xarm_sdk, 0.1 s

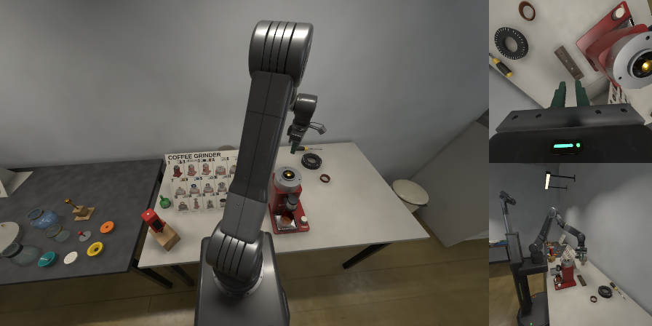R 498 -289 266, 0 0 -100, -84 55 0, 18. Base. Camera -88 -8 817, 69 -6 -73, -8 -100 0
arm.set_servo_cartesian([498.4, -289.0, 265.7, 179.8, 0.0, -123.3])
arm.set_gripper_position(138)
base.move(0.0, 0.0, 0.0)

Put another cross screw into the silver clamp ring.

arm.set_servo_cartesian([504.1, -292.8, 221.6, 180.1, -0.1, -131.3])
base.move(-0.1, -0.1, 0.0)
